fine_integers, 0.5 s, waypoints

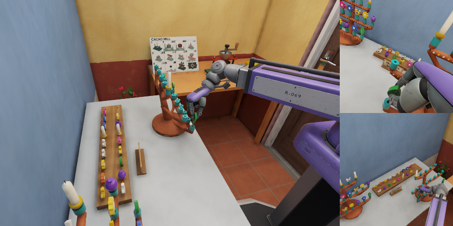R 439 -333 980, 4 31 -95, 100 7 7, 0, tips 15 38 122, 17 58 122, 7 33 70, -8 28 64, -17 31 57. Base. Camera 683 267 1468, -17 -78 -60, -98 18 4
43904,-33298,98034,-19926,-21515,-3912,0,1525,3828,12165,1679,5812,12153,656,3268,6991,-827,2842,6441,-1744,3085,5661,0,0,0

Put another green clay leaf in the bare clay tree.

43938,-33015,96945,-19928,-21514,-3911,30,1719,5065,11659,1824,4764,11858,655,3269,6968,-860,2839,6332,-1648,3095,5767,-7,25,0
